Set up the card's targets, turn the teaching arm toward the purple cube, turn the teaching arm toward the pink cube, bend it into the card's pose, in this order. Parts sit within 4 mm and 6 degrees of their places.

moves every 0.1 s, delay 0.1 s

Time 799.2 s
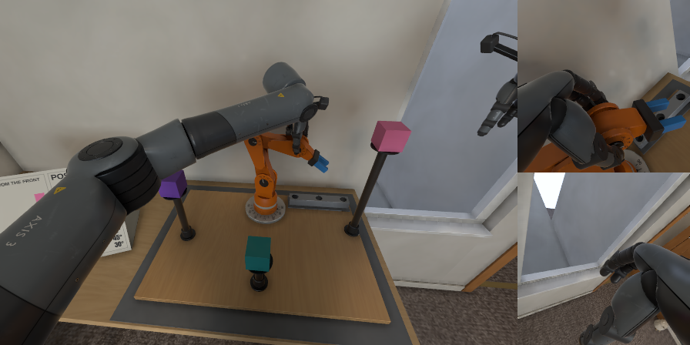C536 R629550362495600506583501556080t516498624i528594625m506595625r487540567e615517256 L529573392510599499468502405053t517489624i527419625m506420625r487460567e449545309 E501536

L500497499499500498500t501485498i500503499m500508498r500500497
L500493499498500494500t502472495i499510499m500514496
L501487499497500491500t502469494i499513499m500517495r500500497
L503481499496500488500t503466492i499516498m500519495r500500497
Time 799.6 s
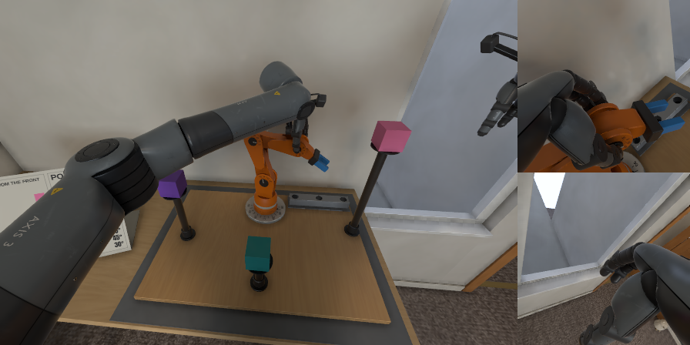C536 R629550362495600506583501556080t516498624i528594625m506595625r487540567e615517256 L528572391516599497468502405051t517487624i527420625m506420625r487460565e447546309 E501536

L504478499496501487500t504466492m500520495r500500497
L506479498496501487500t504465492r500500497
L509480496496501487500r500500497
R504501498 L512480495496501486500t505467492i499514497
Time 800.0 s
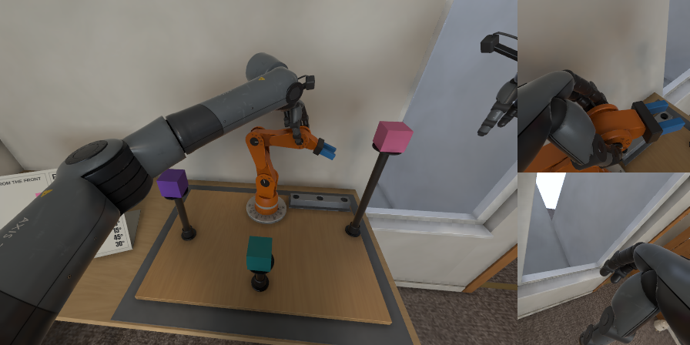C536 R629550362495600506583501556080t516498624i528594625m506595625r487540567e616517256 L529565392533594490469502405050t515488624i526421625m506421625r487460561e446546309 E501536

L514480495496501486500t505468493i499513498m500518495r500499497
L514478494496501486500t509470494i499509498m500517495
R503500497 L516480492495501487500t510472495i500506499m500515496
L517484491495500487500t510474496i499506499m500514496r500499499
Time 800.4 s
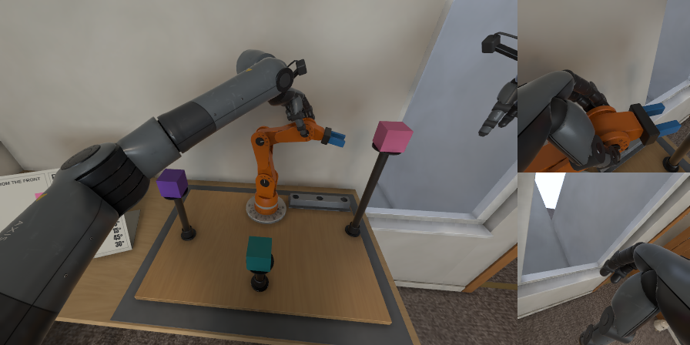C536 R630550362495600506583501556080t516498624i528594625m506595625r487540567e615517256 L532559391551585485468502405049t512488623i526423624m506421625r487459558e443548309 E501536

R500500499 L520486491496500488500t510475496i499506499
R499499500 L520491492496500490500t510476496i499505499r500499499e503501499
L522494490497500493500m500513497r500499499e506501500
L522494490499500495500e506502500
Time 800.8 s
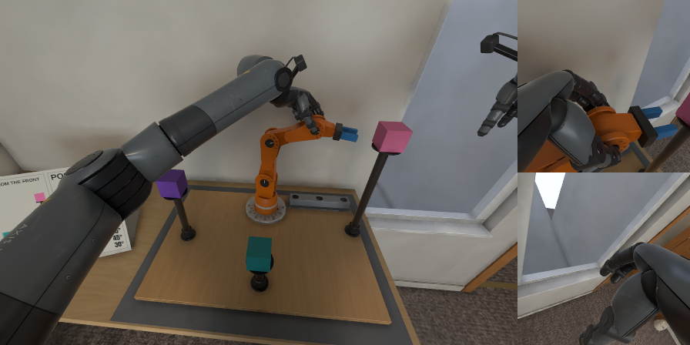C536 R629550362495600505583501556080t516498624i528594625m506595625r487540567e616517256 L538557389563575480469501405049t514488623i526424624m506421625r487458557e444550309 E501536

L519493491t510472495i499506499m500515496
hold
Lt510470494i499507499m500516495
Li499508499
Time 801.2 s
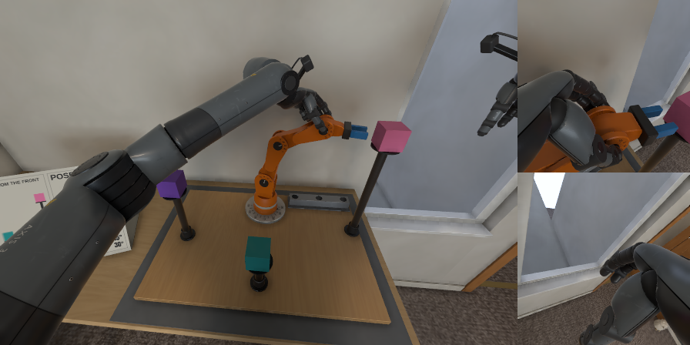C536 R629550362495600506583501556080t516498624i528594625m506595625r487540567e614517256 L542556387565573480469502405049t515488623i526423624m506421625r486457556e444551309 E501536

L500499499500500500500
L500499499
R501500498
hold
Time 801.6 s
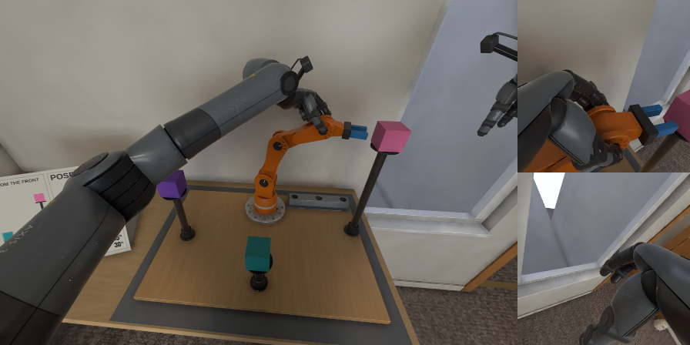C536 R629550362495600506583501556080t516498624i528594625m506595625r487540567e615517256 L542556387565573480468503405049t516487623i526423624m506421625r486457556e444551309 E501536

L500500499500500500500 B500500500
hold
hold
hold
L500500499500500500500
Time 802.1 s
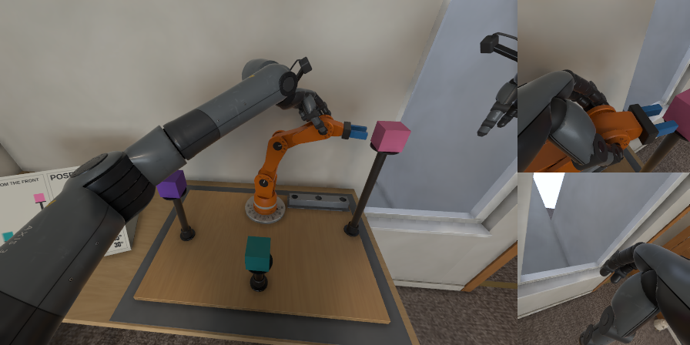C536 R629550362495600506583501556080t516498624i528594625m506595625r487540567e615517256 L541556387565573480467504406049t517487623i526423624m506421625r486457556e444552309 E501536

hold
hold
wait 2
L501497499498498501500t504484498i499505500m500510498
L502495498496498501500t500499500i500501500m500501500
